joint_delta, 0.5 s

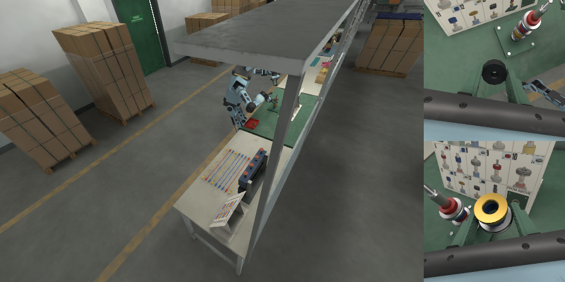R joints 74 52 -76 135 16 -68 -112, 481 -145 1002, 79 27 -55, 33 -95 0, 56. L joints 78 44 -45 122 75 -93 15, 461 156 1084, 30 -37 -88, -77 -63 0, 38. Torso joints 477. Base. Camera 442 -2267 2272, -28 67 -69, 94 32 -7

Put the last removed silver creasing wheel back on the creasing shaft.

R589427534491613438464490 L499501500500500500500494
